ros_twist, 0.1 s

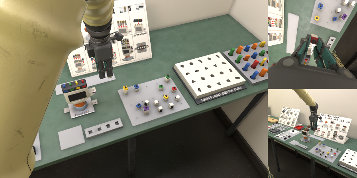R 730 -431 178, 0 -1 -100, -95 -30 0, 20. Base. Camera 185 -496 751, 62 -5 -78, -6 -100 2

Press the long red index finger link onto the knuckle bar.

twist: {linear: {x: -0.057, y: 0.206, z: 0.074}, angular: {x: 0.00, y: 0.00, z: 0.00}}
gripper: {position: 0.012}
cmd_vel: {linear: {x: 0.000, y: 0.000}, angular: {z: 0.00}}
